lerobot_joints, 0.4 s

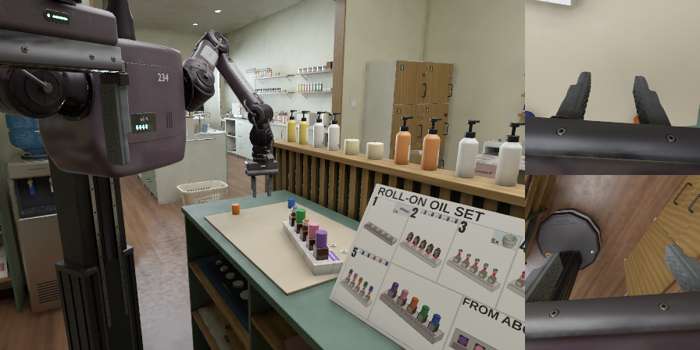R joints -5 132 15 106 -84 42 115, 402 -400 426, 0 0 -100, 0 -100 0, 110. L joints 33 128 -85 128 -37 2 -138, 155 495 132, 0 0 -100, -77 -63 0, 45. Torso joints 859. Base. Camera 666 -571 478, -42 88 -23, 90 43 -1
{"right_j1.pos": -5.0, "right_j2.pos": 131.8, "right_j3.pos": 14.6, "right_j4.pos": 105.5, "right_j5.pos": -83.9, "right_j6.pos": 42.0, "right_j7.pos": 115.3, "right_grip.pos": 100, "left_j1.pos": 33.3, "left_j2.pos": 128.1, "left_j3.pos": -84.8, "left_j4.pos": 128.2, "left_j5.pos": -37.3, "left_j6.pos": 1.5, "left_j7.pos": -137.9, "left_grip.pos": 40, "t1.pos": 858.7, "forward.pos": 0.0, "left.pos": 0.0, "turn_left.pos": 0.0}

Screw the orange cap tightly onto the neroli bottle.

{"right_j1.pos": -5.1, "right_j2.pos": 131.9, "right_j3.pos": 14.6, "right_j4.pos": 105.4, "right_j5.pos": -83.9, "right_j6.pos": 42.0, "right_j7.pos": 115.4, "right_grip.pos": 100, "left_j1.pos": 36.6, "left_j2.pos": 133.2, "left_j3.pos": -103.3, "left_j4.pos": 122.3, "left_j5.pos": -26.6, "left_j6.pos": 4.9, "left_j7.pos": -133.2, "left_grip.pos": 40, "t1.pos": 858.7, "forward.pos": 0.0, "left.pos": -0.1, "turn_left.pos": 0.0}
